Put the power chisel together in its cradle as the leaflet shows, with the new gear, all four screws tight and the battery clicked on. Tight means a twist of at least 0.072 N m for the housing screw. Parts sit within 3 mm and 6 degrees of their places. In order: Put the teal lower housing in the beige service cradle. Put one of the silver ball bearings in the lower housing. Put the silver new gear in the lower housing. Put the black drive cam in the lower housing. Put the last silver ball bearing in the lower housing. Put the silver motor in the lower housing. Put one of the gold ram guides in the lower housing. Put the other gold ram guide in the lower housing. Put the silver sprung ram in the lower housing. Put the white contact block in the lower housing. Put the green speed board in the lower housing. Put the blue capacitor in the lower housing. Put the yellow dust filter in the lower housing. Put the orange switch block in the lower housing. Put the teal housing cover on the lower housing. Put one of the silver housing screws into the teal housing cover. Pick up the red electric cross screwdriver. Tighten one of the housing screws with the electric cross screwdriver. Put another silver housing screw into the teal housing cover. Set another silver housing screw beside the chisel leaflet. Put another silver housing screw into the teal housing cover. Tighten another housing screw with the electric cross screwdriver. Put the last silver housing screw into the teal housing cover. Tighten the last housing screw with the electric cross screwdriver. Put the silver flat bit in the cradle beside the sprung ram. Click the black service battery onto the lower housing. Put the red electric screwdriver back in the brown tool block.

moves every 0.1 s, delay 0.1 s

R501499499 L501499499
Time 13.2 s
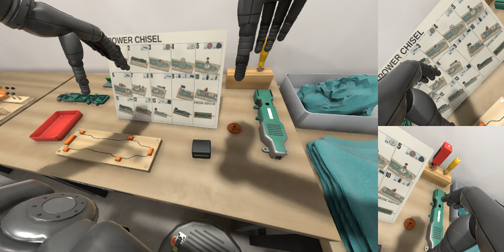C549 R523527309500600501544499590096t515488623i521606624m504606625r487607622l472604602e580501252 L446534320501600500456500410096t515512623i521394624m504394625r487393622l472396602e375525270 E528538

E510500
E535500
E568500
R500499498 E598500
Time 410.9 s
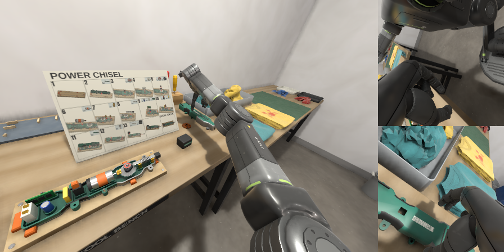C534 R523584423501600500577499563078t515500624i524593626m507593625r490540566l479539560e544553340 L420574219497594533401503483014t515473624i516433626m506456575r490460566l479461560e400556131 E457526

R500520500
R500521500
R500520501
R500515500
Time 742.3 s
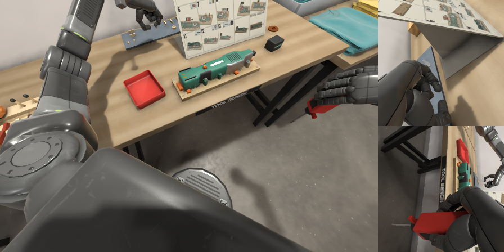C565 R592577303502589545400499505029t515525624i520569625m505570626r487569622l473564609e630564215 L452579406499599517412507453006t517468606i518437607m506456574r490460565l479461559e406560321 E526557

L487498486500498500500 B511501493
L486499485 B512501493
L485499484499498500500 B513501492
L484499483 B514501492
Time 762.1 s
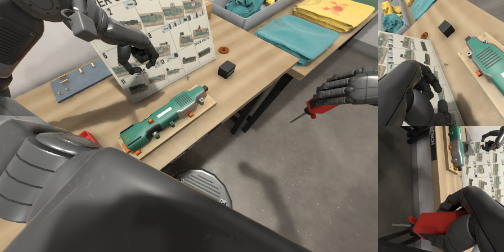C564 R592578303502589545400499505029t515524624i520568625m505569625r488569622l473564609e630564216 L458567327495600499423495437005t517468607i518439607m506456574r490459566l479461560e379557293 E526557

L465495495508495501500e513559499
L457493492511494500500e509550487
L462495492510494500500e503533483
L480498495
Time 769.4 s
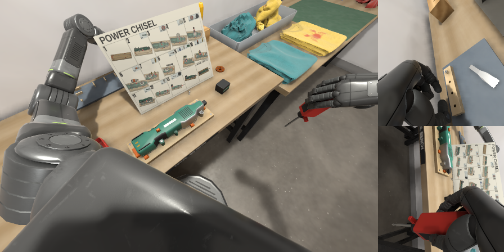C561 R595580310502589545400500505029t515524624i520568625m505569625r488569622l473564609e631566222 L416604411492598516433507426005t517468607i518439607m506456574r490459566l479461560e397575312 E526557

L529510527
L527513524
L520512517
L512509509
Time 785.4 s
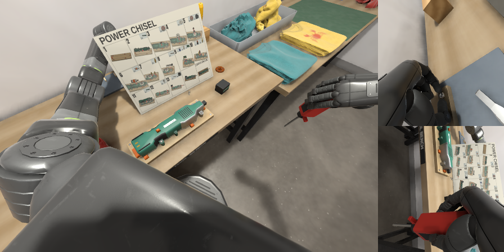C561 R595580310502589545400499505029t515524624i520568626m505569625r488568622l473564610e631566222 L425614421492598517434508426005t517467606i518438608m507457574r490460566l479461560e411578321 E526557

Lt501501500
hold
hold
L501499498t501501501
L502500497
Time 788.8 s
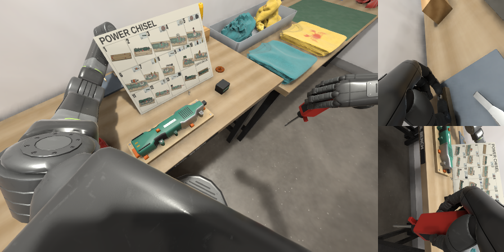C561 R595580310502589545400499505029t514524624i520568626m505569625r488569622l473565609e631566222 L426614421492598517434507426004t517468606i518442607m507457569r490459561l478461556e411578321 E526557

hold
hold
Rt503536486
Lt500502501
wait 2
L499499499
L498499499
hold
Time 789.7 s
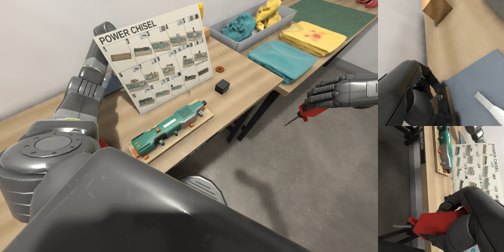C561 R595580310502589545400499505029t514524624i520568626m505569625r488569622l473565609e630566222 L426614421492598517434507426004t518468606i518441607m507457569r490459561l478461556e411578321 E526557

hold
hold
Lt500496501i501504501m500500505r500501505l501500504
L500498500i500504501
Li500505500
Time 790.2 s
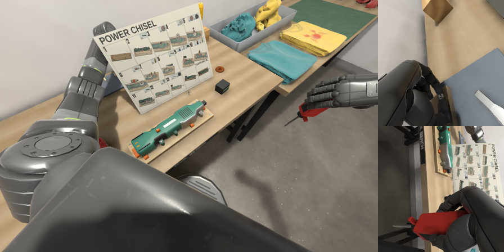C561 R595580310502589545400499505029t514524624i520568626m505569625r488569622l473565609e631566222 L426614421492598517434507426000t518466607i519444608m507457573r490460566l479461559e411578321 E526557

Rt504536486i500478493l499500500 Lt500497500i500499500
Lt500500499i501502499r500500499
Lt500499498i501503498m500500498r500500497l500500498
Ri499478492l501498500 Li500504498m500500497
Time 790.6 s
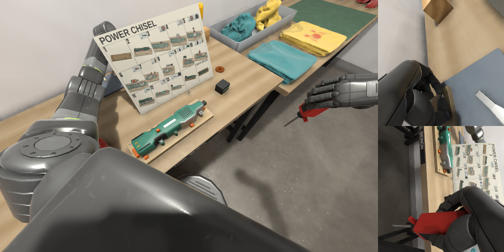C561 R595580310502589545400499505029t515524624i521568626m506569625r488569622l472565609e631566222 L426614421492598517434507426000t518465606i519444608m507457574r490460565l479461559e411577321 E526557

Lm500500497r500500497l500500497
Li500503499m500500497
Lr500499498l500499498
Lm500500498
Lr499499499
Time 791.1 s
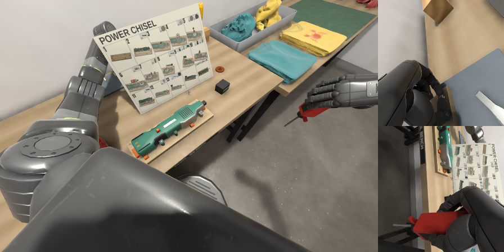C561 R595580310502589545400499505029t515524624i519568626m505569625r488568622l472564609e631566222 L426614421492598517433507426000t518465606i519445608m507457569r490459561l479460556e411577321 E526557

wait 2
Lt500499500i500501500
L500499498t500501500i500501500r501500500
Li500499500
hold
Rt502536486l501499500
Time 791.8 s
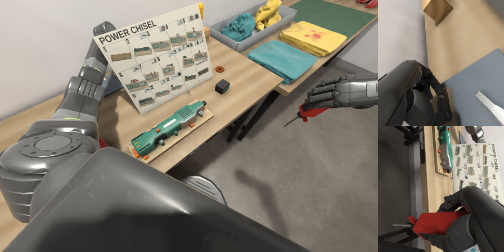C561 R595580310502589545400499505029t515524624i519568626m505569625r488568622l472564609e631566222 L426614421492598517434507426001t518466606i519444608m507457569r491459561l479460555e411578321 E526557

hold
L500499499t500499500i500501500
Lt500498500
hold
Lt500500501m499500506r499501505l500501504
Lt500498500i500503499m499500504r499501503l500501503
Lt500498499m500500501r499500501l500500501
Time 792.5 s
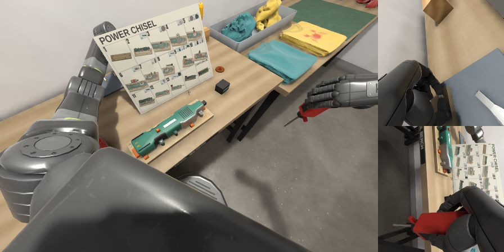C561 R595580310502589545400499505029t515524624i519568626m505569625r488568622l472564609e631566222 L426614421492598517434508426000t518465606i519444608m506457573r490460565l478461558e411578321 E526557

Rt501537485 Lm500500497r500499498l500500498
Lt500498499r500499497
Lm500499498l501500498
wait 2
L499498499
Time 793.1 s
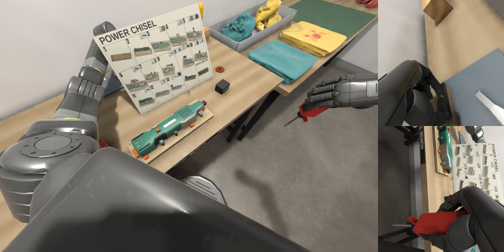C561 R595580310502589545400499505029t515524624i519568626m505569625r488569622l472564609e631566222 L426614421492598517434508426000t517465606i519445608m506456569r490459561l479460556e411578321 E526557

L499497499
L500495499
L500494499
L500495499t500498499m500500499r500500499
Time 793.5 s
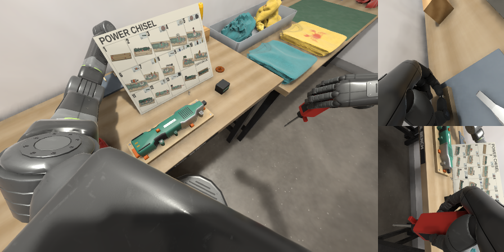C561 R595580310502589545400499505029t515524624i519568626m505569625r488569622l472564609e631566222 L426613421492598517434507426000t518464606i519445608m506456569r490459561l479460556e411577321 E526557

hold
Lm500501500
Lt500499500i500501499m500500501r500500501
Lm500500502l500500501
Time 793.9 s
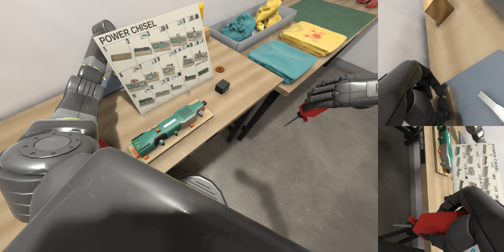C561 R595580310502589545400499505029t515524624i519568626m505569625r488569622l472564609e631566222 L426613421492598517434507426000t517464605i519445608m506457569r490459561l479460555e411577321 E526557

L501497499t500500501m500500502r500500502l500500502
L501496499i500501500m500500502r500500502
L500495498m500500502
L500495498i500499500
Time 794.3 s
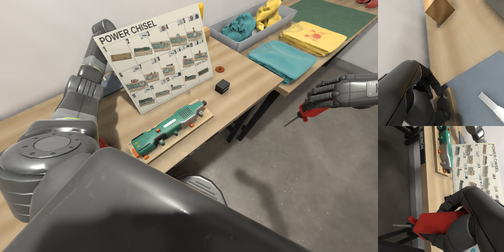C561 R595580310502589545400499505029t515524624i519568626m505569625r488569622l472564609e631566221 L426612421492598517433507426000t517464606i519445608m507457571r490459563l479460557e411577321 E526557

hold
L500498499r500500501l500500501
Lt500499500i500499500m500500502r500500502l500500502
hold
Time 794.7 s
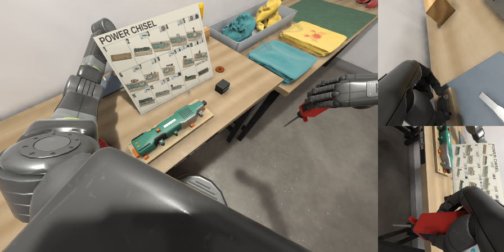C561 R595580310502589545400499505029t515524624i519568626m505569625r488569622l472564609e631566222 L426611421492598517433507426000t517464606i519444608m507457573r490459565l478460559e411577321 E526557

L500498499t500502500i499496500m500500502
Lt500504500i499495500r500501501l501501501
hold
Rt501536485
hold
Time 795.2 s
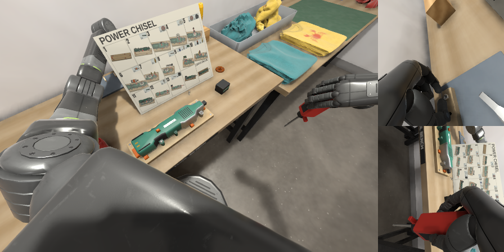C561 R595580310502589545400499505029t515524624i519568626m505569625r488569622l472564609e631566222 L426611421492598517433507426004t517467606i518439608m507456574r490460566l479461560e411577321 E526557

L501500499
L501502499
L501503498
L500503498
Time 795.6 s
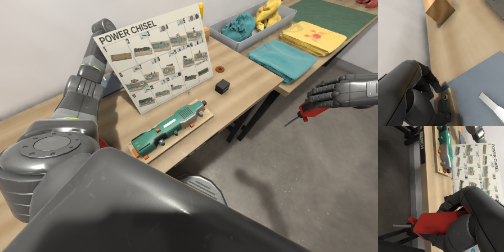C561 R595580310502589545400499505029t514524624i519568626m505569625r488569622l472564609e631566222 L426612421492598517434507426005t517467606i518439608m507456574r490460566l479461560e411577321 E526557

L500503498
L501503498
hold
hold
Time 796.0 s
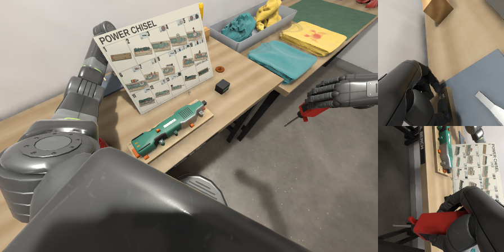C561 R595580310502589545400499505029t514524624i519568626m505569625r488569622l472564609e631566222 L426614421492598517433507426005t517467606i518439608m507456574r490460566l479461560e411578321 E526557

hold
hold
hold
Lt500499500
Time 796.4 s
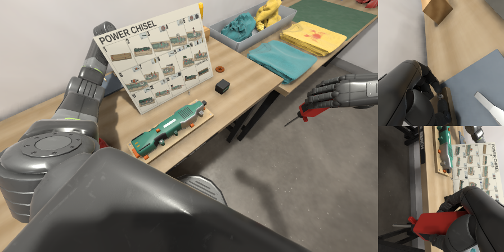C561 R595580310502589545400499505029t514524624i519568626m505569625r488569622l472564609e631566222 L426614421492598517433507426005t517467606i518439608m507456574r490460566l479461560e411578321 E526557

Lt500497499i500502499m500500499r500500499l500499499
L499499499m500500497r500500497l500500498
Lt500500499i500501500m499500500r500499500l500500499
L500499499t500499500i500501500m500500499r500499499l500500499
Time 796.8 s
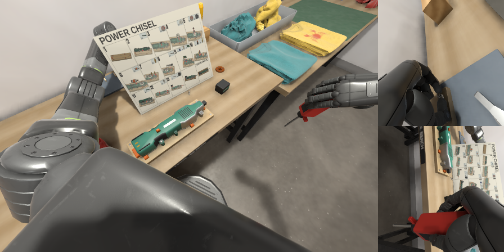C561 R595580310502589545400499505029t514524624i519568626m505569625r488569622l472564609e631566222 L426614421492598517434507426001t517465606i518440607m507456572r490460564l479461559e411578321 E526557

L501499499m500500498r500499498l500499498
Li500501499m500500497r500500497
Li500502500m500500497r500500497l500499498
hold
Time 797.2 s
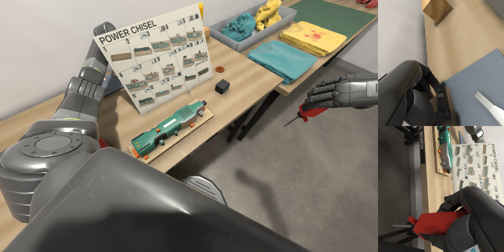C561 R595580310502589545400499505029t514524624i519568626m505569625r488569622l472564609e631566222 L426614421492598517434508426000t517464606i518442607m506456570r490459562l479460556e411578321 E526557

Lt500499500i500501500l500500499
Li500501500m500500499
Lt500498500
hold
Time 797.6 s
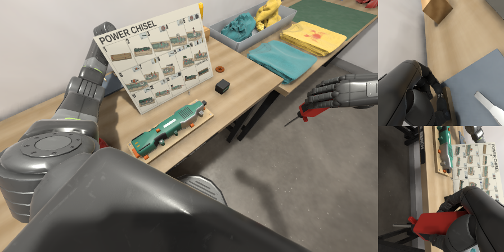C561 R595580310502589545400499505029t514524624i519568626m505569625r488569622l472564609e631566222 L426614421492598517433507426000t517464606i518442607m506456569r490459561l478460555e411578321 E526557

Li500501499
L500500498i500502499
hold
L499500499
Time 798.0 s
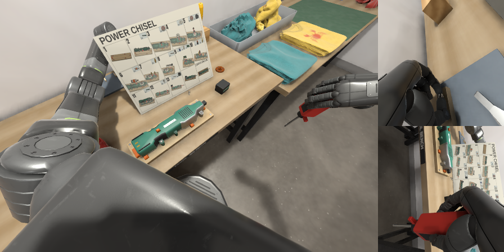C561 R595580310502589545400499505029t514524624i519568626m505569625r488569622l472564609e631566222 L426614421492598517433508426000t517463606i518442607m506456568r490459561l478460555e411578321 E526557

Lt501499500
hold
L500500499
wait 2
L500499499
L500498499
L499497499
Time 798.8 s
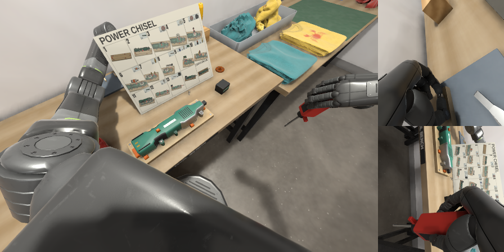C561 R595580310502589545400499505029t514524624i519568626m505569625r488569622l472564609e631566222 L426614421492598517434507426000t517463606i518443607m506456568r490459561l478460555e411578321 E526557

L499496499
L500495499
L501494498
L501495498t500498499i500501500
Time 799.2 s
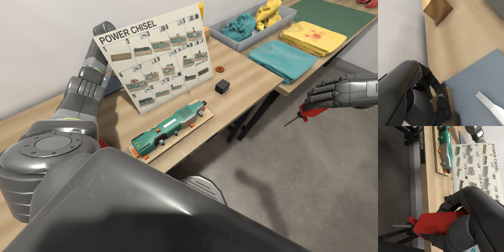C561 R595580310502589545400499505029t514524624i519568626m505569625r488569622l472564609e631566222 L426613421492598517433508426000t518463606i519443607m506456568r490459561l478460555e411577321 E526557

L500496498
L500497499
hold
Li500502499
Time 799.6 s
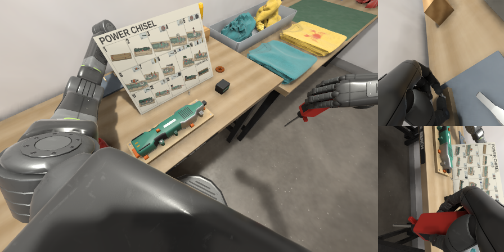C561 R595580310502589545400499505029t514524624i519568626m505569625r488569622l472564609e631566222 L426612421492598517434508426000t517463606i518443608m506456568r490459561l478460555e410577321 E526557

hold
hold
hold
hold
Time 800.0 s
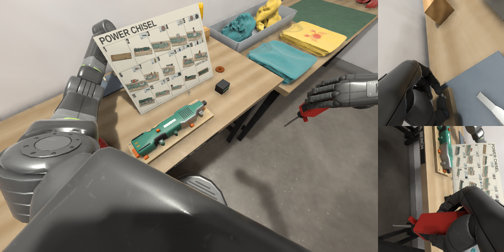C561 R595580310502589545400499505029t514524624i519568626m505569625r488569622l472564609e631566222 L426612421492598517433508426000t517463606i519443607m506456568r490459561l478460555e410577321 E526557

hold
hold
Rr500497500
hold
hold
Rr501495499l502499500
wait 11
L500496499
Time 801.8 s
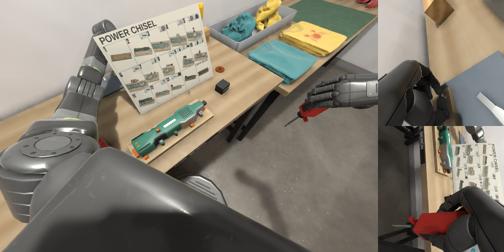C561 R595580310502589545400499505029t514524624i519568626m505569625r488569622l473564610e631566222 L426612421492598517433508426000t517463606i519443607m506456568r490459561l478460555e410577321 E526557

L500493499
L501491498
L500491496
L494488490
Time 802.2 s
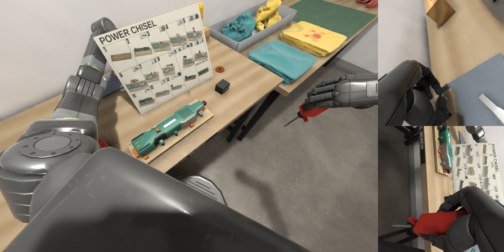C561 R595580310502589545400499505029t514524624i519568626m505569625r488569622l473564610e631566221 L426610421492598517433507426000t517462605i519444607m506457568r490459561l478460555e410577321 E526557

L485484483500498500500
L475485474500495500500
L468489468500494500500
L463492464500495500500
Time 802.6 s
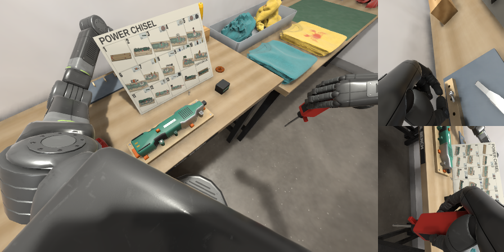C561 R595580310502589545400499505029t514524624i519568626m505569625r488569622l473564610e631566221 L417605411491598517438507422000t518462605i519444607m506457568r490459561l478460555e397576311 E526557

L463494462t500500501i500501501m500500506r500501505l501501504
L468498462499501500500t500497501i500504501e469495464
L473502463499504500500e481509468
L474508461499505499500t500496500l500500501
